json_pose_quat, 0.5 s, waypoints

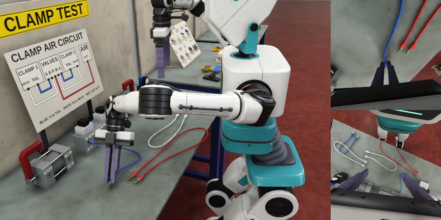R 370 -40 312, 0 0 -100, 0 100 0, 128. L 510 307 31, 3 53 -85, -100 5 0, 13. Base. Camera 177 1015 677, 16 -87 -46, -99 -16 -4
{"right": {"position": [0.370, -0.040, 0.312], "rotation": [0.001, 0.000, -1.000, 0.000], "gripper": 0.128}, "left": {"position": [0.510, 0.307, 0.031], "rotation": [0.202, -0.664, 0.695, 0.191], "gripper": 0.013}, "base": [0.000, 0.000, 0.000]}

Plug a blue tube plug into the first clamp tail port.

{"left": {"position": [0.541, 0.292, 0.069], "rotation": [0.216, -0.448, 0.860, 0.114], "gripper": 0.000}}
